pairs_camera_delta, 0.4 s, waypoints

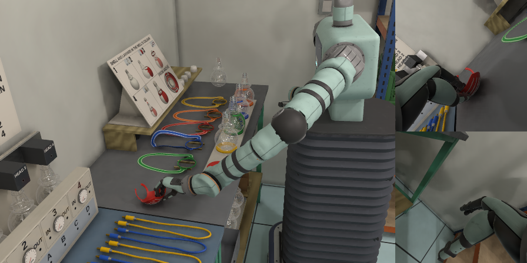R 479 -55 1929, 5 88 47, 27 -47 84, 81, tips 13 -9 104, 20 87 105, 5 87 105. L -112 212 1252, -43 70 57, 84 55 -5, 0, tips 12 -36 104, 19 -44 106, 5 -46 105. Base. Camera 1596, -5 -88 -47

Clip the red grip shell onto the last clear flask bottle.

R: position x=+0 y=+0 z=+0 index index_x=+0 index_y=+0 index_z=+0 middle middle_x=+0 middle_y=+0 middle_z=+0 | L: position x=-1 y=-16 z=-9 thumb thumb_x=+4 thumb_y=-22 thumb_z=-10 index index_x=-3 index_y=+13 index_z=-6 middle middle_x=+0 middle_y=+10 middle_z=-5 | base forward=+0 left=+0 turn_left=+0.0
